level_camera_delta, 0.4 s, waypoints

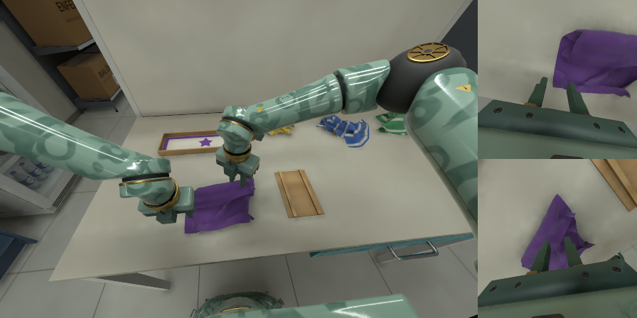R -4 425 282, 0 100 0, 87 0 -50, 28. L -160 437 180, -1 99 10, 99 0 10, 39. Base. Head -6 49. Camera 1310, 0 75 66, 100 0 0

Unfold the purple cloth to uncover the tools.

R524496499500470500506 L496490519495500500503 B500500500
